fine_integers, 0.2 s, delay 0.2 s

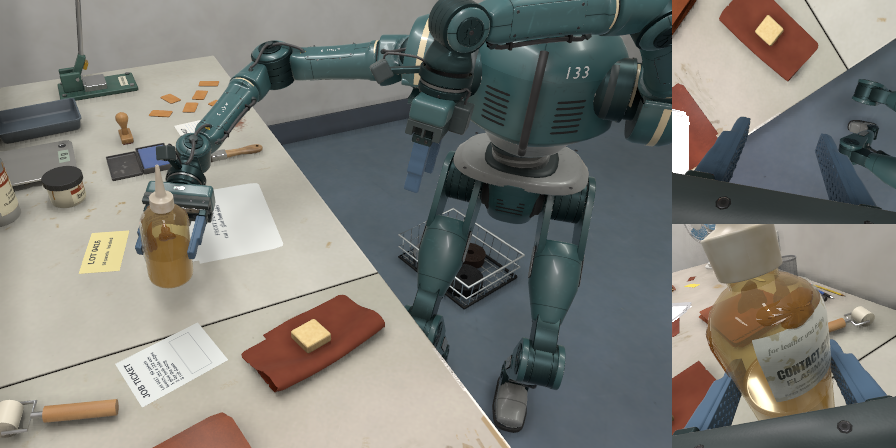R 586 -503 898, 92 28 -28, 31 -95 7, 73. L 473 -126 1061, 12 -11 -99, -99 5 -13, 62. Camera 1182 9 1508, -75 -28 -60, -35 94 1
58594,-50328,89793,-23707,-4366,-17996,7251,47303,-12571,106145,-21342,22664,-2545,6241

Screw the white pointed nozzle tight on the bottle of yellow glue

57117,-40147,89788,-22591,-6846,-17276,6000,49500,-13693,105302,-25037,18832,-3355,6241
